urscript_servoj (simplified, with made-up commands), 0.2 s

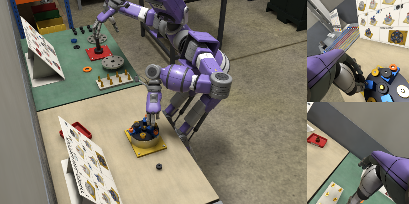R joints 133 49 -54 126 -94 113 -109, 422 -156 332, 0 0 -100, 100 0 0, 96, tips 15 -12 123, 21 106 124, 4 106 125, -13 107 122. L joints 140 82 -102 129 61 -105 104, 424 394 150, 0 0 -100, -45 -89 0, 19, tips 15 -28 124, 24 -62 125, 6 -62 125, -10 -43 56. Torso joints 364. Base. Camera 888 1447 1211, -32 -70 -64, -90 43 -2
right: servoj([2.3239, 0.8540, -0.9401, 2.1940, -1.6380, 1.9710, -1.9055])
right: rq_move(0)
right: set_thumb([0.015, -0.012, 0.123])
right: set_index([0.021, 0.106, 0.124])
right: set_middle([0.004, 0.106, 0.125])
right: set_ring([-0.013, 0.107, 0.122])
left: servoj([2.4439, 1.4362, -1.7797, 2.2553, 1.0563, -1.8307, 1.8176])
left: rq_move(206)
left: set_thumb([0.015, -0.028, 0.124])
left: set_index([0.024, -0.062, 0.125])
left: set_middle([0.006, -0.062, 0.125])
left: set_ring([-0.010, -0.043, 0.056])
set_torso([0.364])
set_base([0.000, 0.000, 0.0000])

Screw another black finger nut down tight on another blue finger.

right: servoj([2.3233, 0.8548, -0.9394, 2.1940, -1.6373, 1.9701, -1.9058])
left: servoj([2.4168, 1.4194, -1.7914, 2.2534, 1.0387, -1.8202, 1.8526])
left: rq_move(245)
left: set_thumb([0.017, -0.051, 0.117])
left: set_index([0.022, -0.052, 0.121])
left: set_middle([0.006, -0.049, 0.120])
left: set_ring([-0.010, -0.042, 0.056])
set_base([0.000, 0.000, -0.0001])
